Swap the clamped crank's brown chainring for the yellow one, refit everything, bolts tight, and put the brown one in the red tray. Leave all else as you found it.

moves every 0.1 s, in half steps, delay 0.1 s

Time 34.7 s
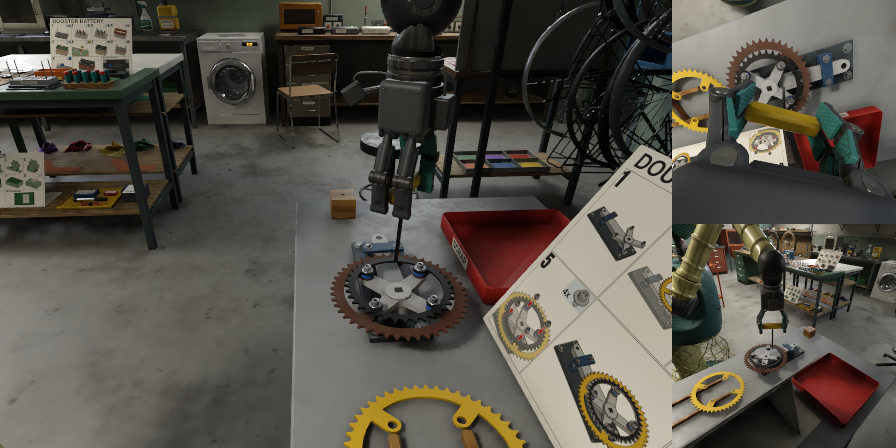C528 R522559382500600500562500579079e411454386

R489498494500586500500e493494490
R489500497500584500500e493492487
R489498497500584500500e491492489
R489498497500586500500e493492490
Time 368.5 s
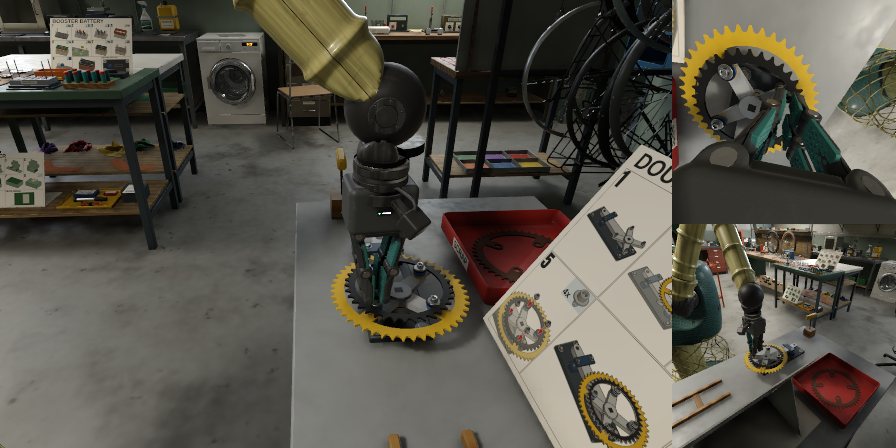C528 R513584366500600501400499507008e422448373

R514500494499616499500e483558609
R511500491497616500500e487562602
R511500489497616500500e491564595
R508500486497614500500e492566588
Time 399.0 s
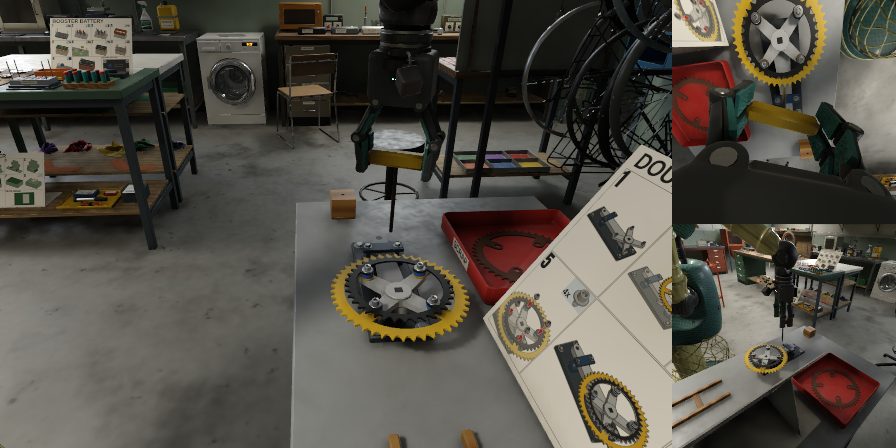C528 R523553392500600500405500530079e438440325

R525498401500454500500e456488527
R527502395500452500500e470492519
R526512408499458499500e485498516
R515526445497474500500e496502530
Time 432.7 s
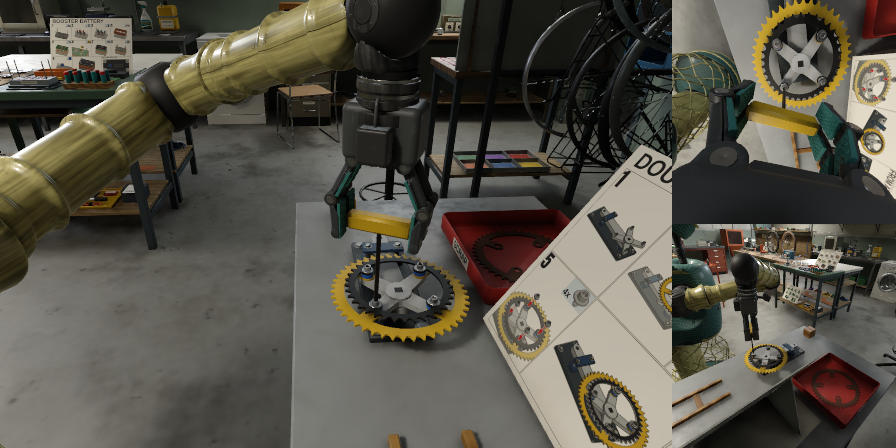C528 R513561363500600500585500448079e430542440

R500502500499556499500e489484500
R499502499500534497500
R499502499501516499500
hold
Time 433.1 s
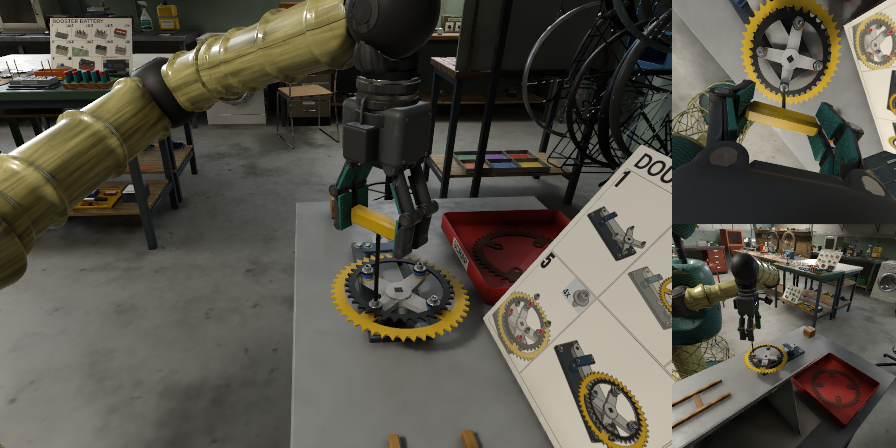C528 R513561363500600500569500428079e428539440

hold
R500502500500488500500
R500500500500476500500
R499496499500480500500
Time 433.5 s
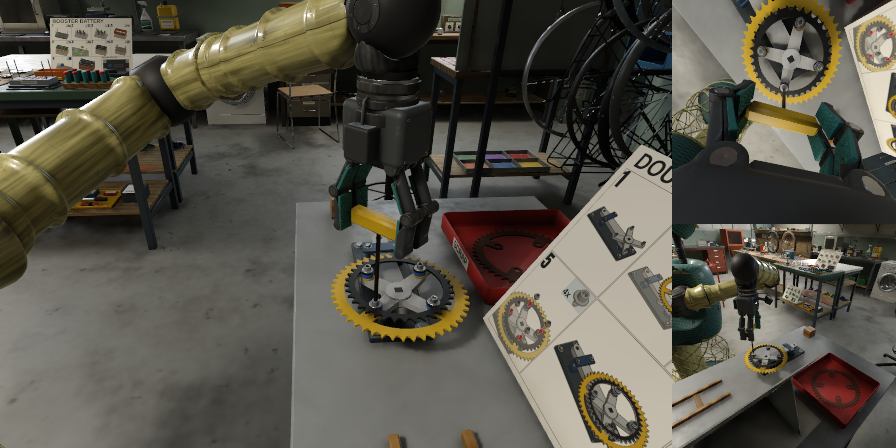C528 R513561363500600500575500434079e427538440

R500490500
R500486500
R500482500499494499500e501496499
R500480500500472500500e496484499
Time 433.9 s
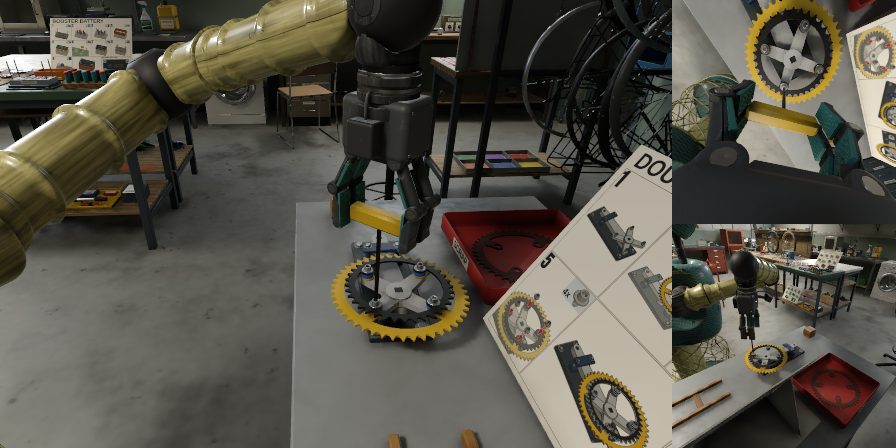C528 R513558363500600499578499437079e427536440

R500480500500446500500e493466493
R499478499500430500500e484456493
R497476500500428500500e483454492
R499480501500440500500e484456490
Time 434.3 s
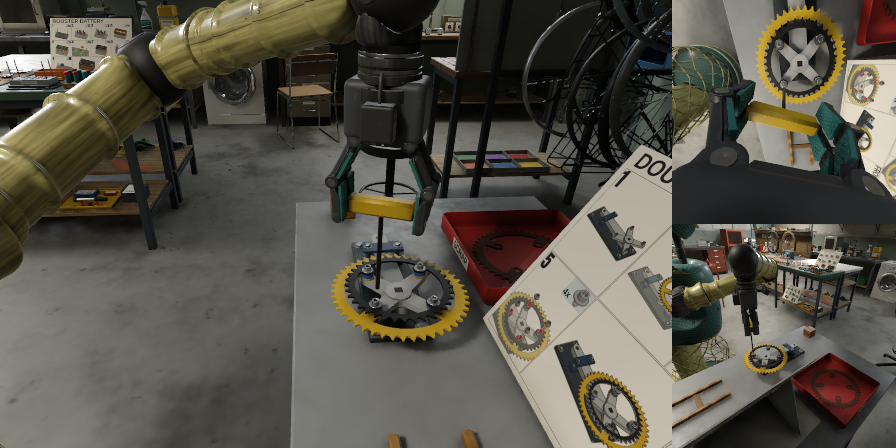C528 R513554363500600500598500480079e425527438

R500484500500456500500e490470493
R500490500500476500500
hold
hold
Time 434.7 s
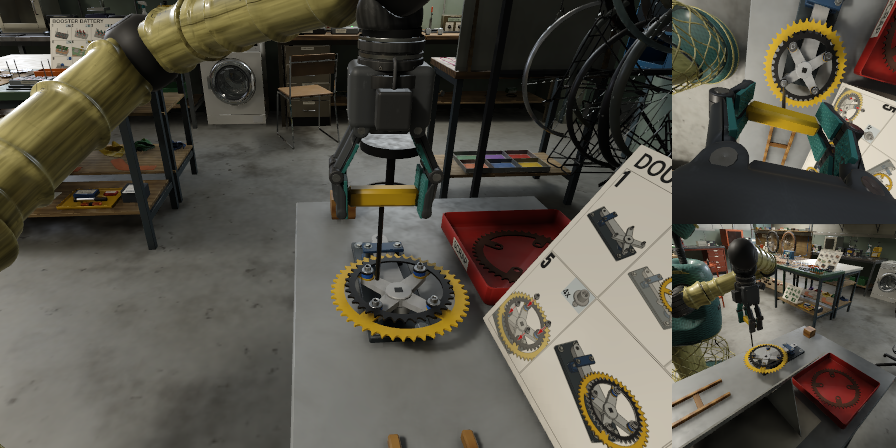C528 R513552363500600500600500501079e423523437

hold
B500500504
B500500514
B500500529
R499500504 B500500543
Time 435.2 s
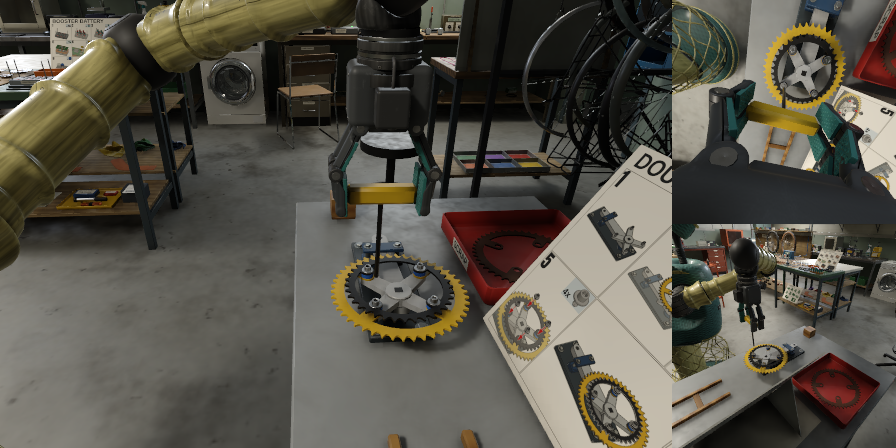C528 R512552367500600500600500504079e418523441

R497500506 B500500555
B500500564
B500500570
R499498501 B500500571
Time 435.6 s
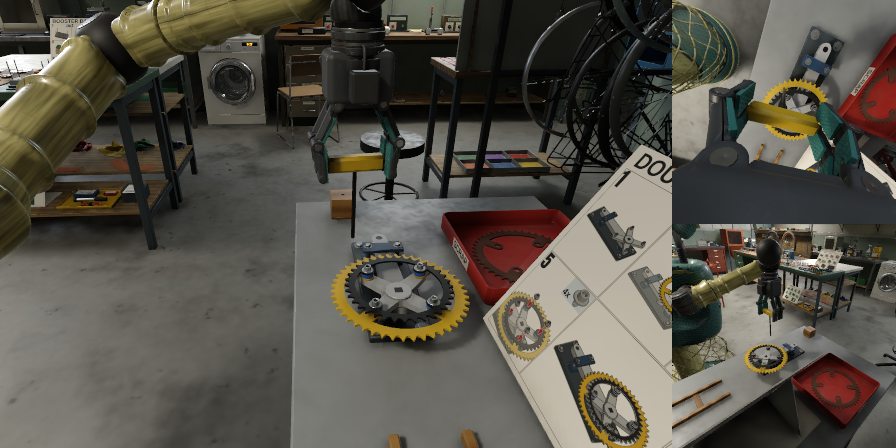C528 R503552398500600500598500521079e396523454

B500500569
R499498499 B499500563
B499500554
B500500542
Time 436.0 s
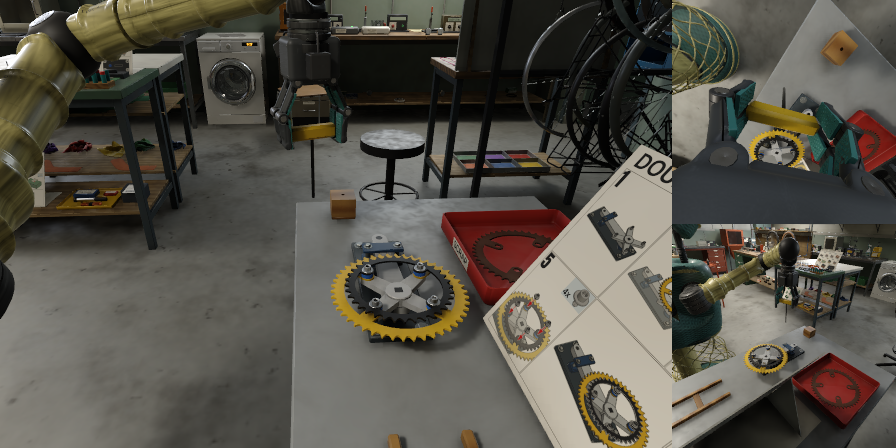C528 R489552427500600499592500539079e377523461

R501500499 B500500528
R503500497 B500500512
R503498494
hold
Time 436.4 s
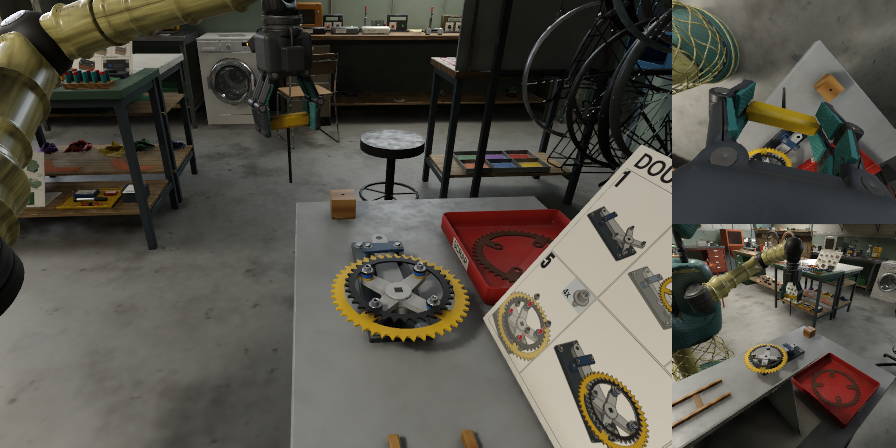C528 R479552439500600500588500547079e365523464

R500500500
hold
hold
R523498514500472500500
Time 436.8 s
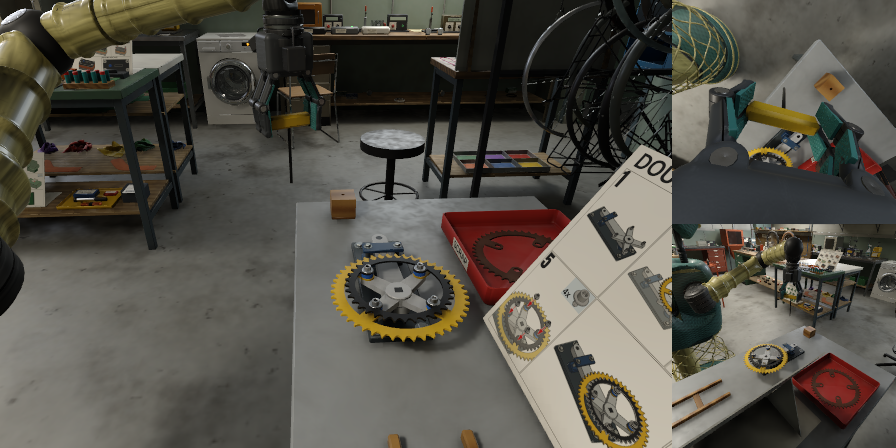C528 R480552439500600500589500547079e366523464

R547498532500444500500e535470498
R565500542500424500500e549466498
R575502549501412501500e558460495
R578500552503406500500e564456492
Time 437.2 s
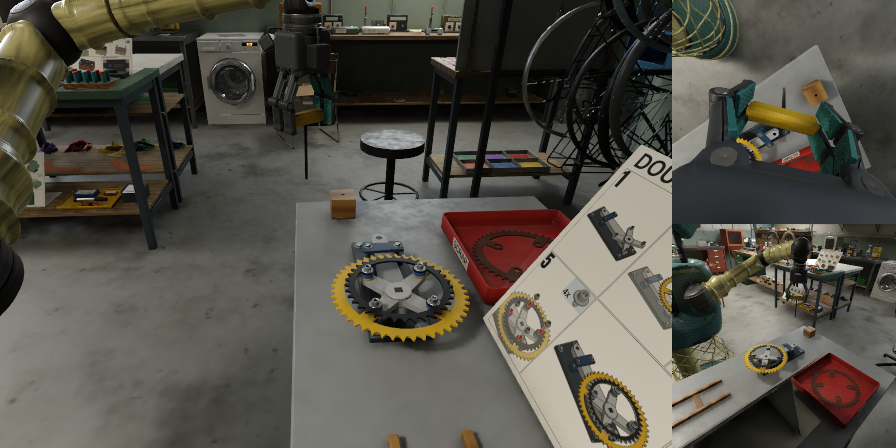C528 R491552446499600499559501580079e376515463

R575504549503410497500e561462492
R560530539503426497500e547484498
R541554529501448499500e531506505
R520556517501472499500e514518508
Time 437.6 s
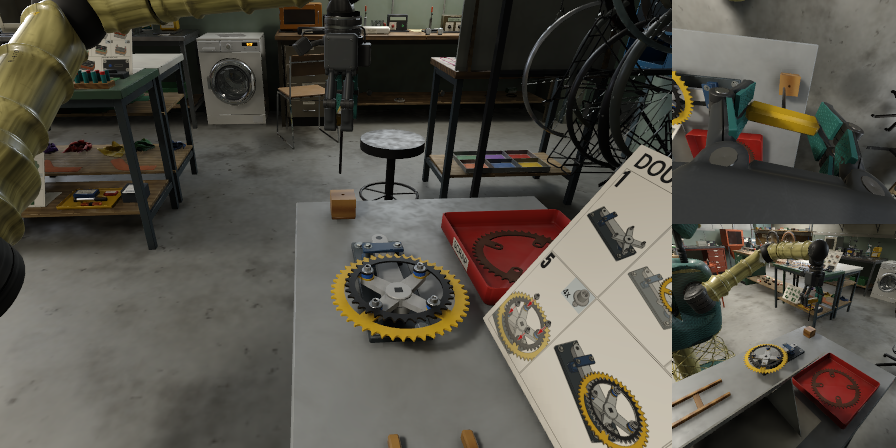C528 R505556455499600500503500600079e387511463

R506544506
R499522499
hold
hold
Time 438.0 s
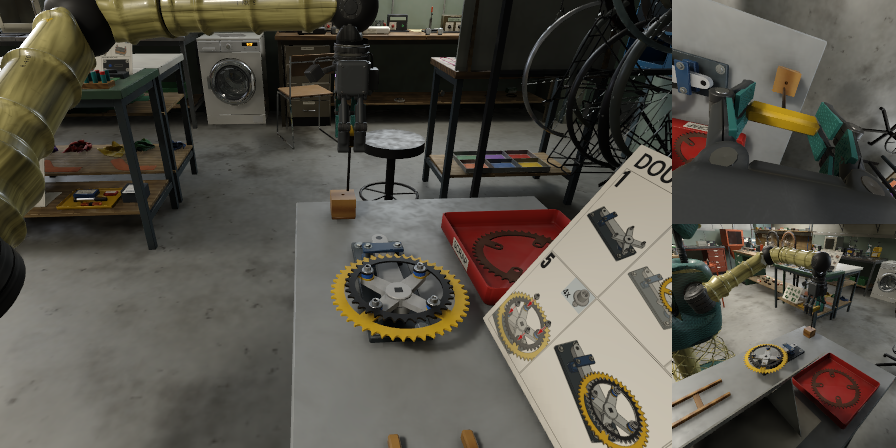C528 R507564457500600500495500600079e388514464

R499500501
hold
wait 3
R497498500
hold
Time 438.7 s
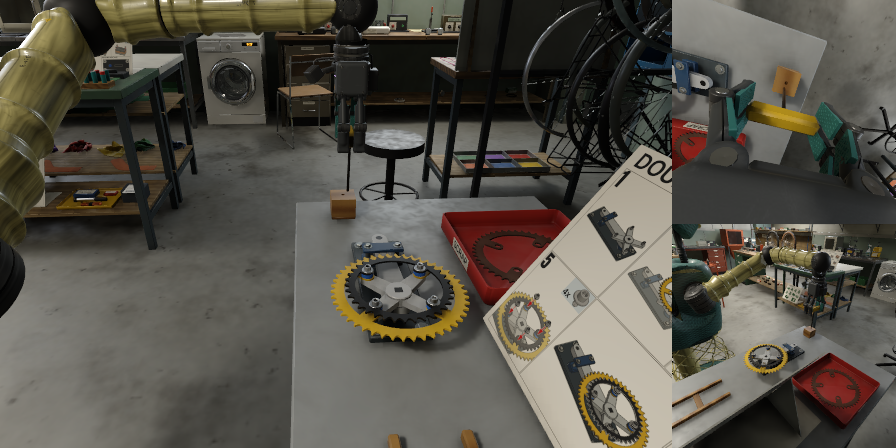C528 R507564457500600500495500600079e387514464

hold
hold
R496502501
R490504502
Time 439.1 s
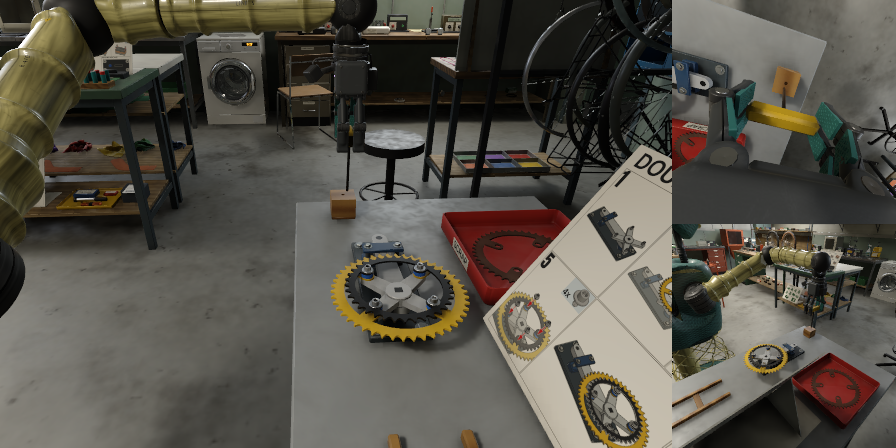C528 R507564457500600500495500600079e387514464

R487506502
R489506500
hold
R499504499
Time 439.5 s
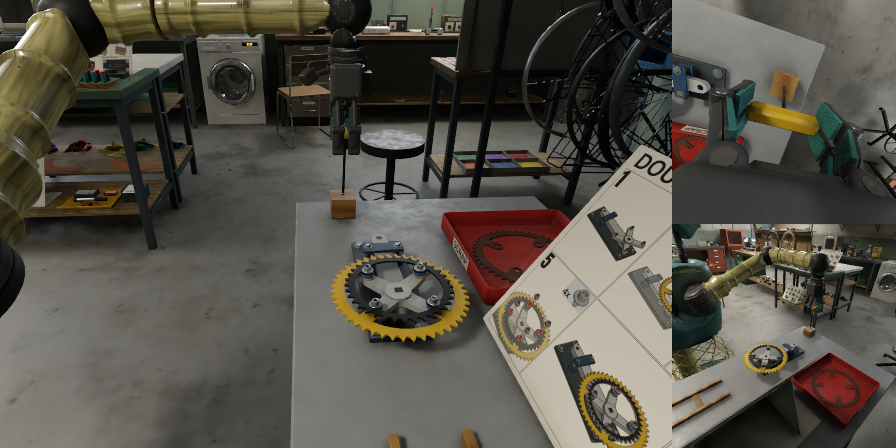C528 R505566457500600500495500600079e385514464

R500506500
R500506500
hold
hold
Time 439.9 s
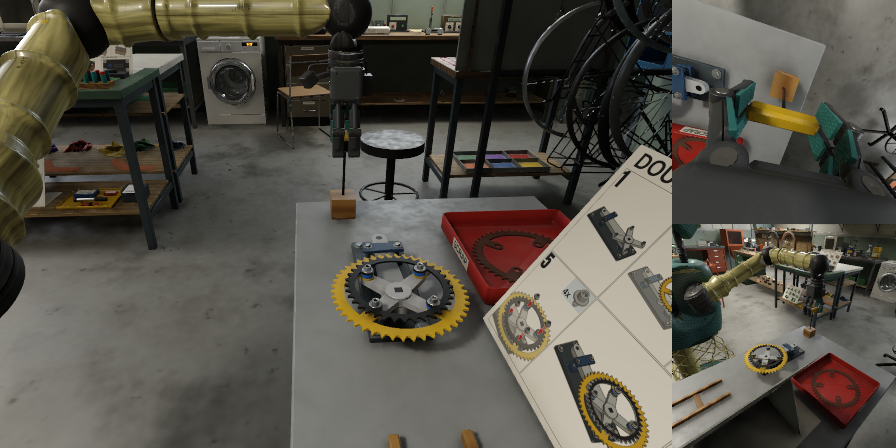C528 R505567457500600500495500600079e385515464

R497500500
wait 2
R500498500
hold
R501498499
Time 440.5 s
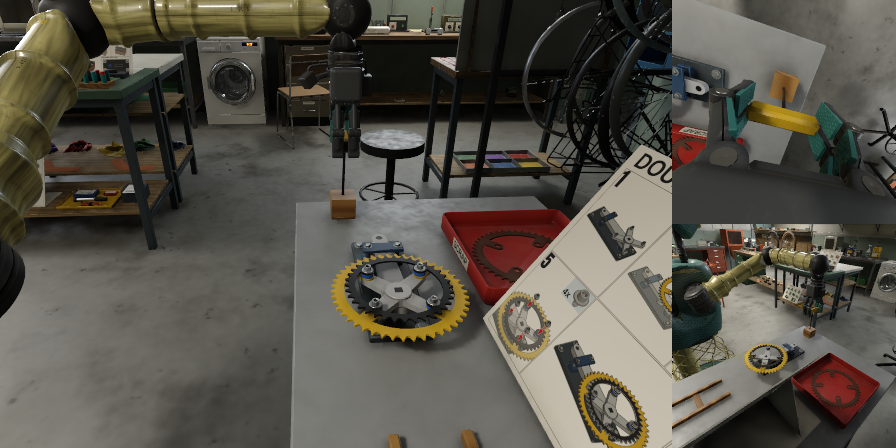C528 R505567457500600500495500600079e385515464

hold
hold
hold
R499508501e500512506
R500518500
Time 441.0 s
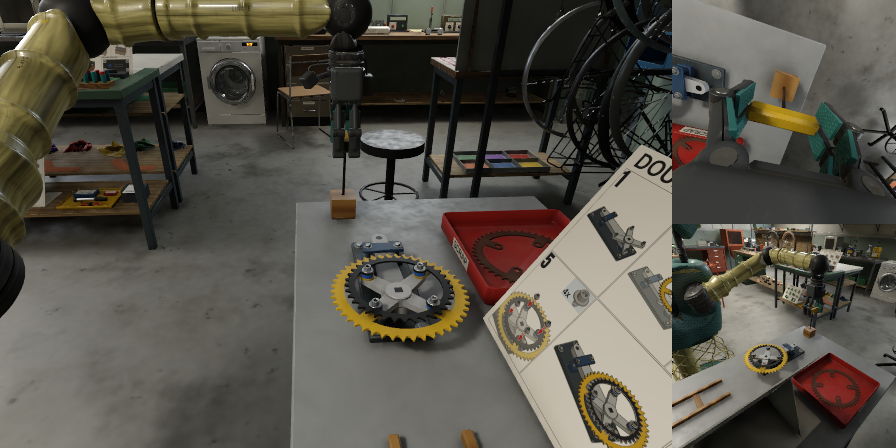C528 R505567457500600500495500600079e385514464

R500528500
R500532500
R500528500
R500520500e497516506
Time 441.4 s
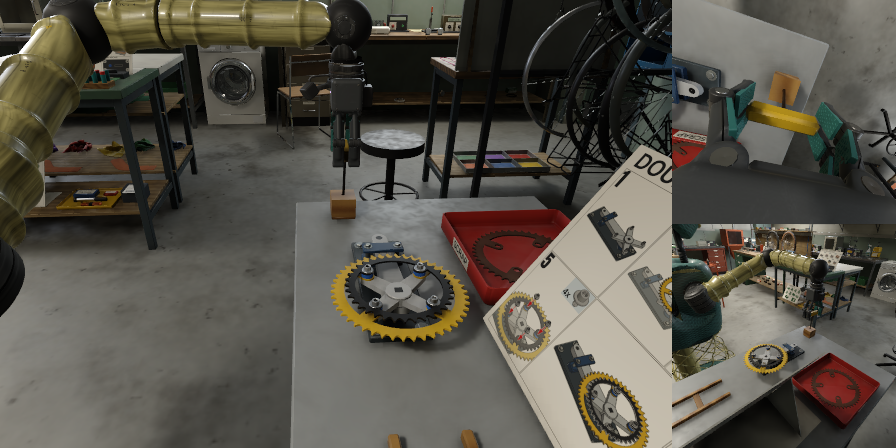C528 R505574457499600500495500600079e385518465

R499512499
R500506500
R500502500
hold
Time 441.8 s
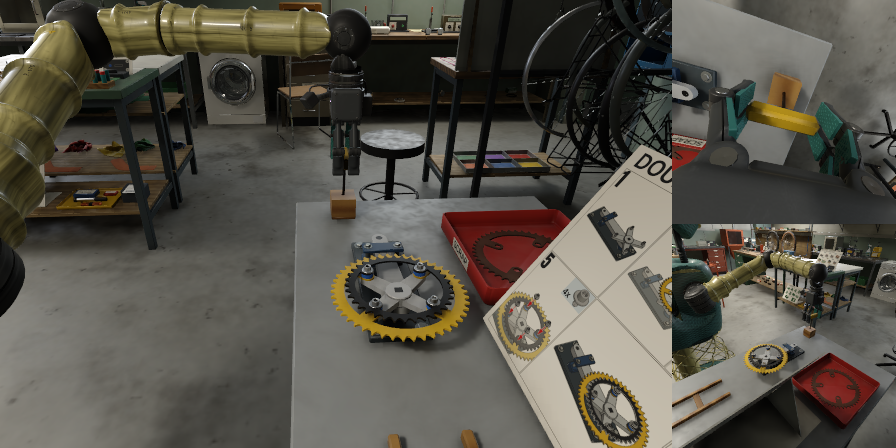C528 R505576457499600500495500600079e385519466

hold
hold
R500498500500500497527
hold
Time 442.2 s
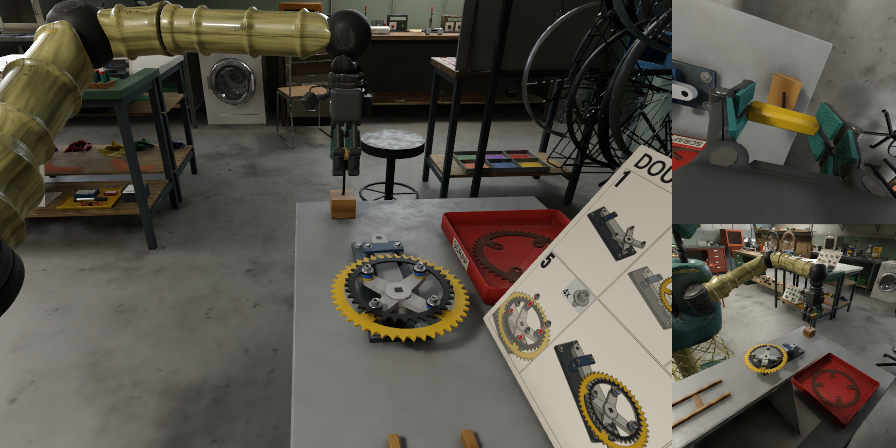C528 R505576457500600500495500600085e385520466

R499500499500500500500
R499500499
R500492500
R499482501
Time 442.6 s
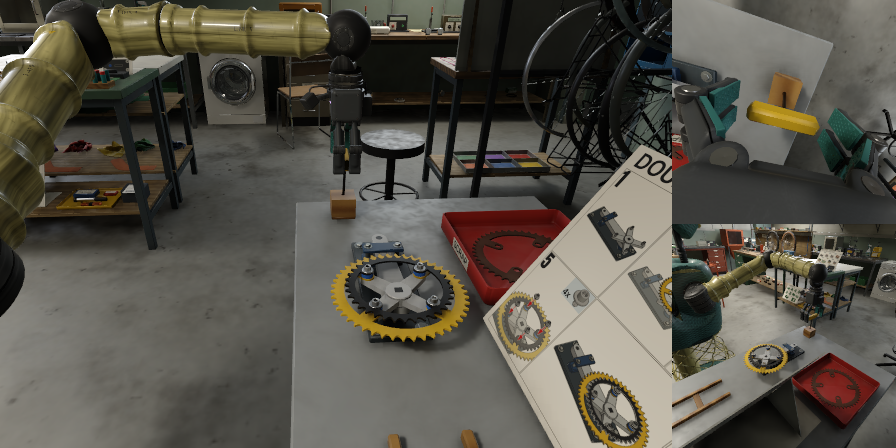C528 R505576457500600500495500600106e385519466

R497468500
R497454500e497484494
R499446499500500500506e499482493
R500448500e500478492
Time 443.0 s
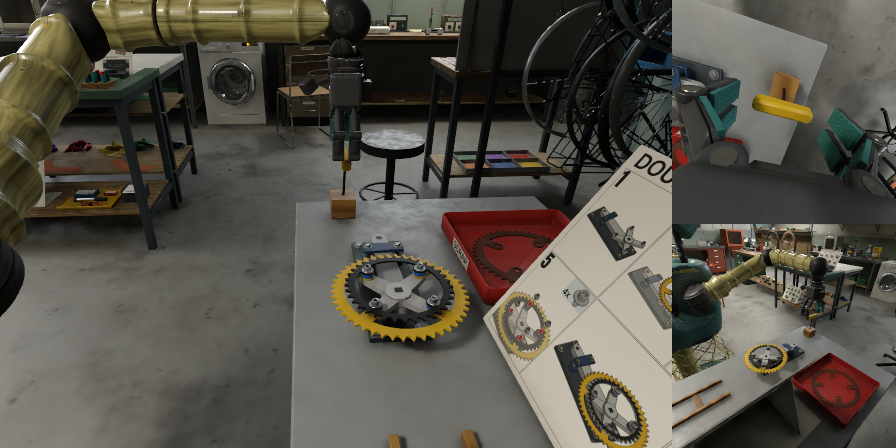C528 R505567457500600500495500600106e385515464

R500446500e501474490
R500442497e503472489
R499444499e501476490
R499456499
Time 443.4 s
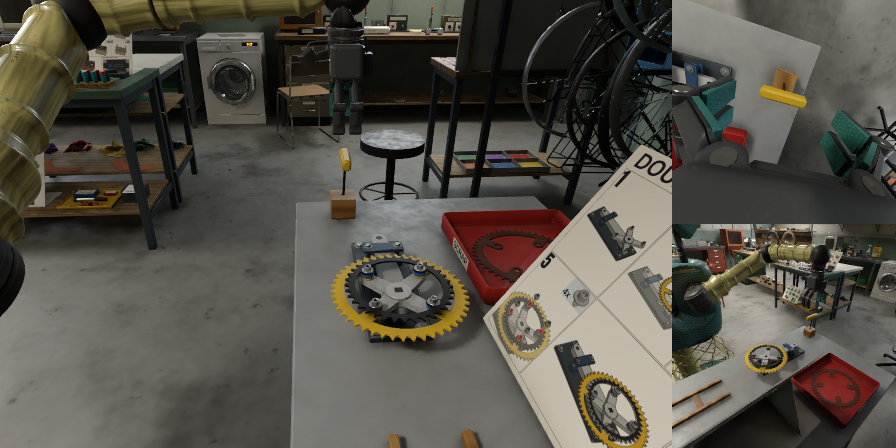C528 R505554457500600500495500600112e385510462

R500476500
R500490500
hold
hold
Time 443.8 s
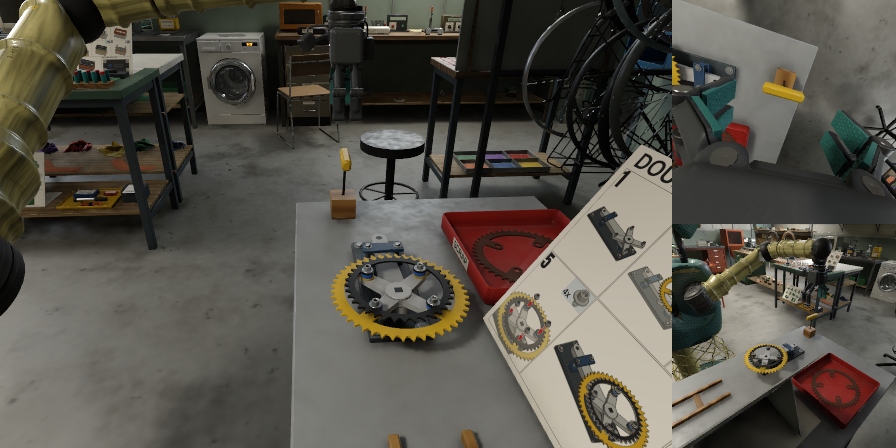C528 R505551457500600500495500600112e385508461

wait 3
R499502501
hold
R499500499
hold
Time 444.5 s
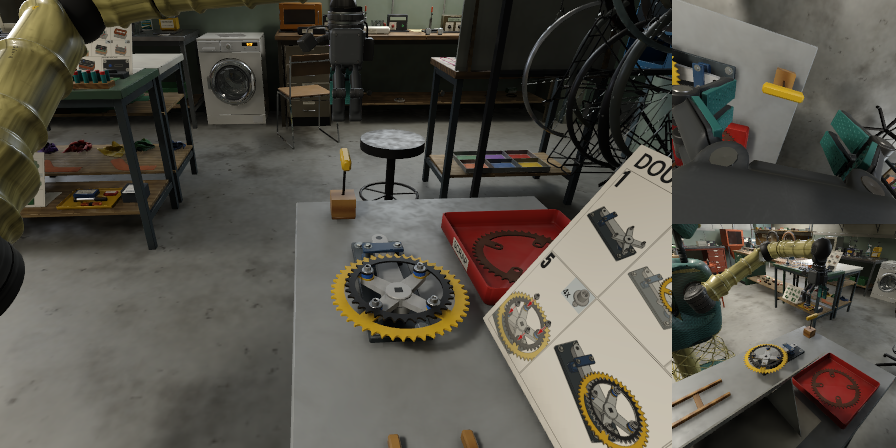C528 R505552457500600500495500600112e385508461

hold
hold
hold
hold
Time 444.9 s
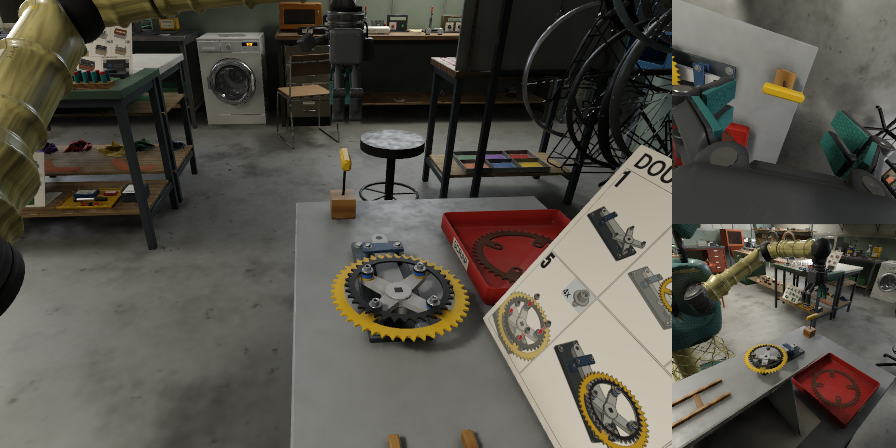C528 R505552457500600500495500600112e385508461

hold
hold
hold
hold
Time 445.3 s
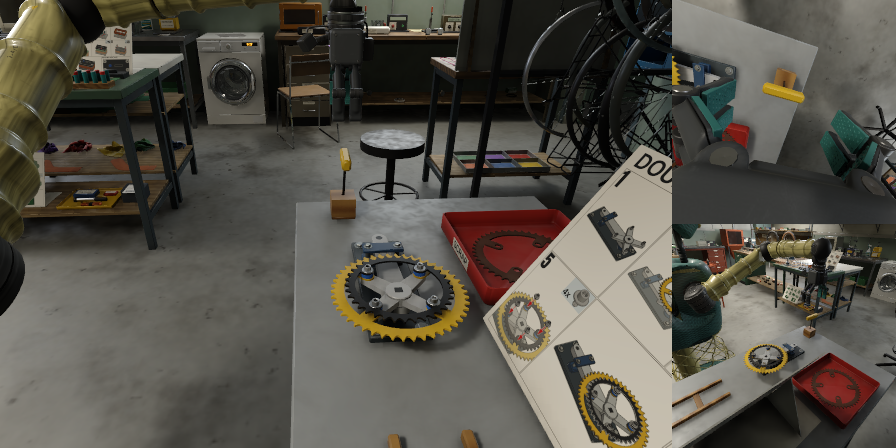C528 R505552457500600500495500600112e385508461

hold
hold
hold
hold
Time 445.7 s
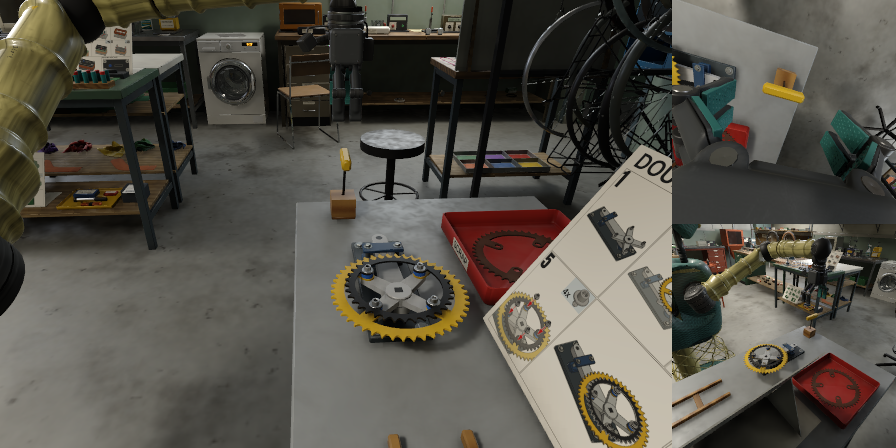C528 R505552457500600500495500600112e385508461

done
